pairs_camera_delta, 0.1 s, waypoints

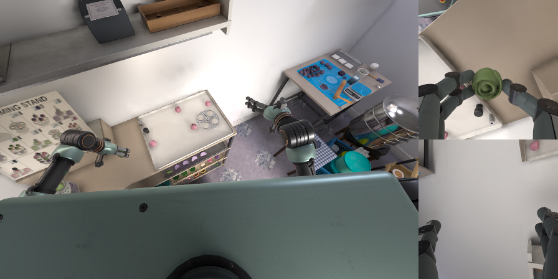R 237 -163 589, -6 -63 77, -100 7 -3, 126, tips 0 -75 146, 12 74 147, -12 74 147. L -452 69 714, 2 29 96, -99 -11 5, 33, tips 0 25 145, 12 -26 146, -12 -24 146. Base. Camera 1658, 0 -43 -90

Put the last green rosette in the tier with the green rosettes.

R: position x=+1 y=+0 z=+0 rotation rx=+0.0 ry=-0.1 rz=+0.0 thumb thumb_x=+0 thumb_y=+0 thumb_z=+0 index index_x=+0 index_y=+0 index_z=+0 middle middle_x=+0 middle_y=+0 middle_z=+0 | L: position x=+1 y=+1 z=-1 rotation rx=+0.1 ry=-0.1 rz=+0.3 grip=-14 thumb thumb_x=+0 thumb_y=-9 thumb_z=-3 index index_x=+0 index_y=+9 index_z=-2 middle middle_x=+0 middle_y=+8 middle_z=-2 | base forward=-24 left=+16 turn_left=+3.0
